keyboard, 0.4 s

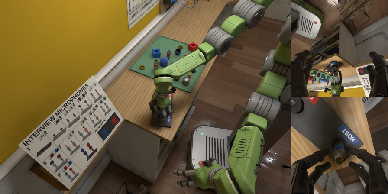R 79 874 642, 0 100 0, 64 0 -77, 42, tips 18 -29 146, 18 29 146, -18 29 146, -18 -29 146. L 193 765 295, -18 87 47, -94 0 -35, 126, tips 18 74 147, 18 -74 147, -18 -74 147, -18 74 147. Base. Camera 946, 0 76 65, 100 0 0

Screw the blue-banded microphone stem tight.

R> d12 s5 q41 x1
